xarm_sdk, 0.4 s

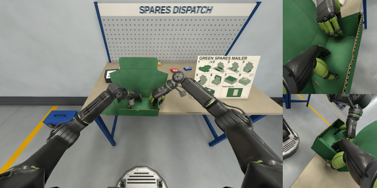R 502 -102 37, -1 3 -100, -14 99 4, 24, tips 15 29 124, 20 69 125, 4 67 126, -12 65 122, -28 67 109. L 513 42 17, 1 -1 -100, -70 72 -1, 80, tips 15 1 125, 21 -94 126, 4 -95 125, -13 -95 121, -27 -92 108. Base. Head 0 45. Camera 103 0 532, 71 0 -71, 0 -100 0
right.set_servo_cartesian([502.4, -102.3, 37.5, 178.0, -0.2, -172.1])
right.set_gripper_position(215)
right.move_thumb(15.4, 28.8, 124.2)
right.move_index(20.5, 69.5, 125.3)
right.move_middle(4.2, 66.9, 125.7)
right.move_ring(-12.4, 64.5, 121.7)
right.move_little(-27.6, 66.6, 109.5)
left.set_servo_cartesian([513.5, 42.3, 16.9, -179.2, 0.3, -135.7])
left.set_gripper_position(710)
left.move_thumb(15.1, 0.7, 124.5)
left.move_index(21.3, -94.2, 125.7)
left.move_middle(4.0, -94.6, 125.4)
left.move_ring(-12.7, -95.1, 121.4)
left.move_little(-27.4, -92.4, 108.0)
base.move(0.0, 0.0, 0.0)
head.move(0.0, 45.1)

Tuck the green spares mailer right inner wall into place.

right.set_servo_cartesian([503.0, -102.7, 36.7, 177.9, -0.3, -172.1])
right.set_gripper_position(196)
right.move_thumb(15.5, 28.0, 124.5)
right.move_index(20.5, 66.5, 125.3)
right.move_middle(4.2, 64.8, 124.6)
right.move_ring(-12.4, 64.7, 121.8)
right.move_little(-27.6, 66.3, 109.4)
left.set_servo_cartesian([512.9, 42.8, 10.4, -179.6, 0.2, -135.5])
left.set_gripper_position(701)
left.move_thumb(15.6, -2.2, 124.8)
left.move_index(21.3, -94.4, 125.7)
left.move_middle(3.3, -96.8, 126.2)
left.move_ring(-12.7, -94.6, 122.0)
left.move_little(-28.1, -95.7, 106.4)
base.move(0.0, -0.1, 0.0)
head.move(-0.1, 45.1)
